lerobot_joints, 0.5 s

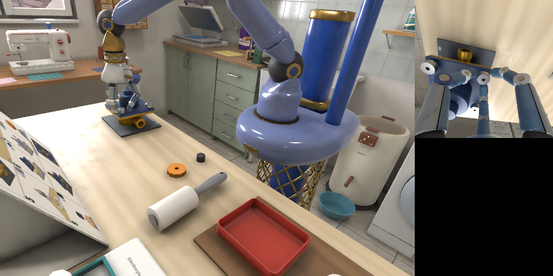R joints 29 39 -7 83 5 59 -20, 500 -297 88, 0 0 -100, 95 -31 0, 31, tips 0 -24 146, 20 12 147, -21 12 147. Torso joints 558. Base. Camera 801 448 410, -60 -64 -48, -75 65 6
{"j1.pos": 29.4, "j2.pos": 38.7, "j3.pos": -7.1, "j4.pos": 83.3, "j5.pos": 5.4, "j6.pos": 58.6, "j7.pos": -19.6, "grip.pos": 22, "thumb_x.pos": 0.0, "thumb_y.pos": -24.0, "thumb_z.pos": 146.5, "index_x.pos": 20.5, "index_y.pos": 11.7, "index_z.pos": 146.6, "middle_x.pos": -20.5, "middle_y.pos": 11.6, "middle_z.pos": 146.9, "t1.pos": 557.7, "forward.pos": 0.0, "left.pos": 0.0, "turn_left.pos": 0.0}

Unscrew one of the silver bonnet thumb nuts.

{"j1.pos": 26.3, "j2.pos": 39.1, "j3.pos": -11.9, "j4.pos": 83.4, "j5.pos": 9.0, "j6.pos": 58.6, "j7.pos": -0.7, "grip.pos": 23, "thumb_x.pos": 0.0, "thumb_y.pos": -23.9, "thumb_z.pos": 146.4, "index_x.pos": 20.8, "index_y.pos": 11.7, "index_z.pos": 146.6, "middle_x.pos": -20.1, "middle_y.pos": 10.9, "middle_z.pos": 146.8, "t1.pos": 557.7, "forward.pos": 0.0, "left.pos": 0.1, "turn_left.pos": 0.0}
